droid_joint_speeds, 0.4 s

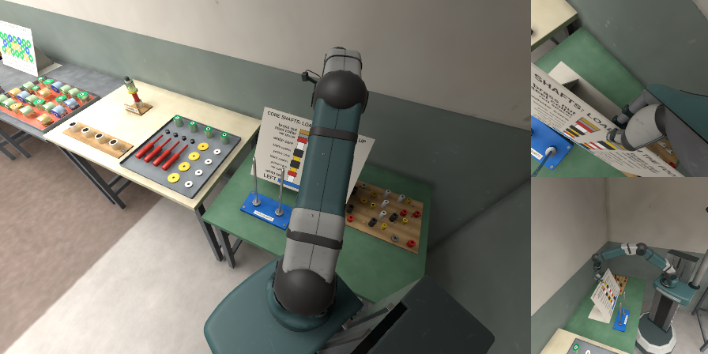R joints 49 47 64 69 13, 461 -430 1063, -28 53 -80, 37 -71 -60, 0, tips 15 38 124, 22 49 125, 5 51 125. Torso joints 700. Base. Head -36 52. Camera 2 129 1645, 50 -36 -78, -58 -81 0

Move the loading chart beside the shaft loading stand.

[-0.26, 0.29, -0.38, 0.08, 0.26, 1.00, 0.000, 0.000, 0.000, 0.000, 0.000, 0.000, 0.000, 0.000, 0.000, 0.000, 0.000, 0.000, 0.000, 0.00, 0.00]
